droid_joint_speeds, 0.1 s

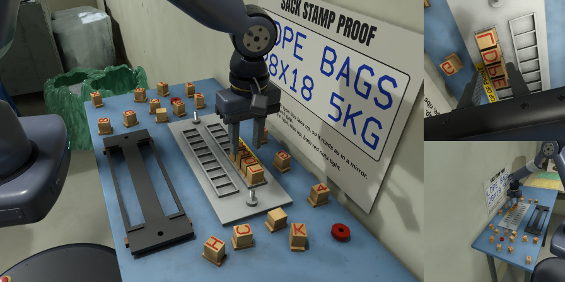R joints 6 44 82 -1 54 73, 547 -50 73, 1 -1 -100, -98 -20 0, 39. Torso joints 480. Camera 387 -552 460, 15 80 -59, 98 -18 -1

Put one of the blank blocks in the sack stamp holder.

[0.38, 0.13, -0.27, 0.06, 0.21, -0.50, 0.67, 0.000]
